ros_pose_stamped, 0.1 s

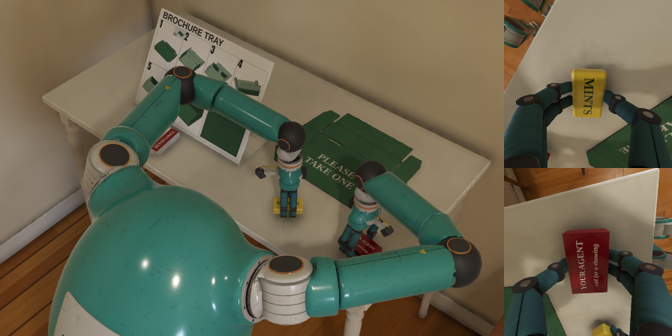R 468 -176 37, 0 0 -100, -99 16 0, 48, tips 0 -33 145, 12 32 146, -12 32 146. L 462 41 33, 0 0 -100, 79 61 0, 39, tips 0 29 145, 12 -27 146, -12 -27 146. Base. Camera -522 -670 1369, 54 46 -70, 64 -77 0
right_pose: {position: {x: 0.4678, y: -0.1759, z: 0.0368}, orientation: {x: -0.648, y: 0.761, z: 0.000, w: 0.001}}
right_gripper: {position: 0.0476}
right_thumb: {thumb_x: 0.0000, thumb_y: -0.0327, thumb_z: 0.1450}
right_index: {index_x: 0.0115, index_y: 0.0320, index_z: 0.1463}
right_middle: {middle_x: -0.0115, middle_y: 0.0321, middle_z: 0.1463}
left_pose: {position: {x: 0.4624, y: 0.0414, z: 0.0329}, orientation: {x: 0.440, y: 0.898, z: 0.001, w: 0.000}}
left_gripper: {position: 0.0387}
left_thumb: {thumb_x: 0.0000, thumb_y: 0.0286, thumb_z: 0.1447}
left_index: {index_x: 0.0115, index_y: -0.0273, index_z: 0.1459}
left_middle: {middle_x: -0.0115, middle_y: -0.0271, middle_z: 0.1460}
base: {forward: 0.0000, left: 0.0000, turn_left: 0.000}

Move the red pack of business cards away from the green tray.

right_pose: {position: {x: 0.4715, y: -0.1769, z: 0.0736}, orientation: {x: -0.638, y: 0.770, z: 0.001, w: 0.001}}
right_gripper: {position: 0.0326}
right_thumb: {thumb_x: 0.0000, thumb_y: -0.0031, thumb_z: 0.1343}
right_index: {index_x: 0.0115, index_y: 0.0080, index_z: 0.1394}
right_middle: {middle_x: -0.0115, middle_y: 0.0081, middle_z: 0.1394}
left_pose: {position: {x: 0.4612, y: 0.0466, z: 0.0698}, orientation: {x: 0.440, y: 0.898, z: 0.001, w: 0.000}}
left_gripper: {position: 0.0240}
left_thumb: {thumb_x: 0.0000, thumb_y: 0.0008, thumb_z: 0.1338}
left_index: {index_x: 0.0115, index_y: -0.0058, index_z: 0.1394}
left_middle: {middle_x: -0.0115, middle_y: -0.0043, middle_z: 0.1390}
base: {forward: -0.0001, left: -0.0001, turn_left: 0.000}
